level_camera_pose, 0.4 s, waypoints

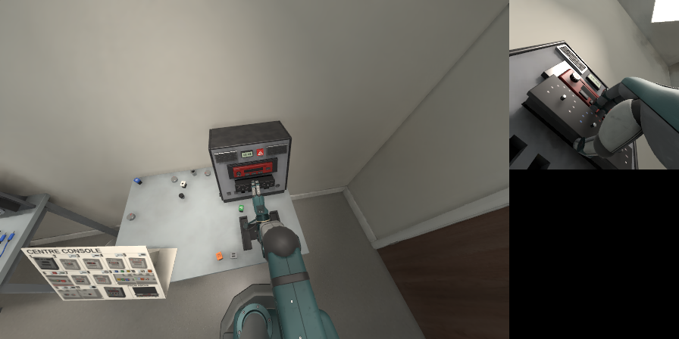R 1 723 412, -14 12 98, -5 -99 12, 44, tips 15 16 125, 21 75 125, 4 75 126. Base. Head 90 55. Camera 888, 0 82 58, 100 0 0
R500681353486512598495401512044t500500500i500500500m500500500 B500500500 E500500

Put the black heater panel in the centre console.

R500681355486512598495401512030t501523496i500486497m500491498 E499500
